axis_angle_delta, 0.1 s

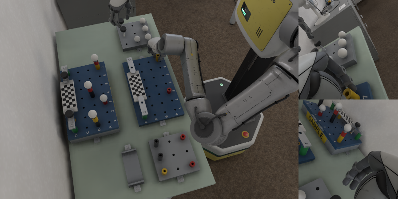R 556 -317 124, -1 1 -100, 88 47 -1, 42, tips 14 21 134, 25 78 135, 7 79 135, -11 44 71. L 435 -133 43, 0 0 -100, -26 97 0, 12, tips 16 -35 135, 25 -63 136, 6 -63 136, -11 -45 63. Base. Camera 656 526 946, -12 -44 -89, -96 26 0

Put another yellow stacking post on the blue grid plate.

right position: 0.1 0.0 -1.0; rotation: -0.01 -0.05 -1.00 8.5; gripper: 4.1; thumb: 0.0 0.1 0.0; index: 0.0 0.0 0.0; middle: 0.0 0.0 0.0; ring: 0.0 0.0 -0.1
left position: 0.0 0.0 0.0; gripper: 0.0; thumb: -0.2 -0.6 -0.2; index: -0.1 0.4 -0.1; middle: 0.0 0.2 -0.1; ring: 0.0 0.0 0.0
base: 0.0 0.0 0.0
